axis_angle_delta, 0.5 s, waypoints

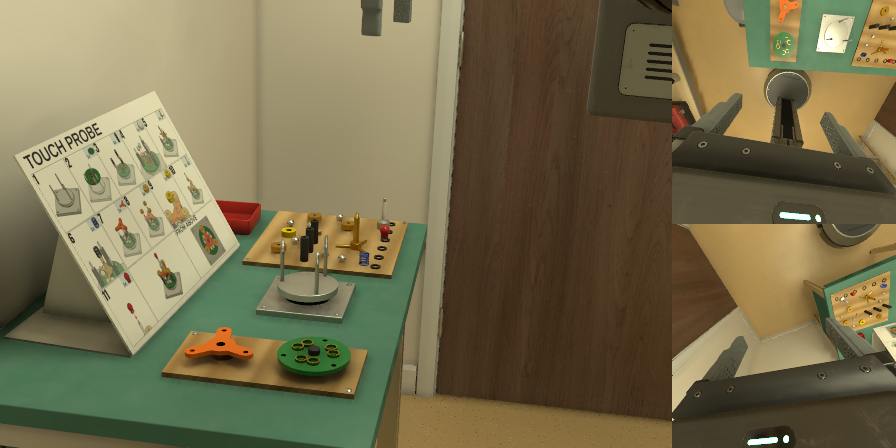R 398 -651 438, 0 0 -100, 0 100 0, 110. L 366 128 451, 0 0 -100, 0 -100 0, 110. Camera 61 1157 592, 31 -89 -34, -94 -34 3

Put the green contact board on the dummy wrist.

right position: 3.3 2.2 0.1
left position: -0.7 1.9 0.1; rotation: 0.00 -0.01 1.00 3.0
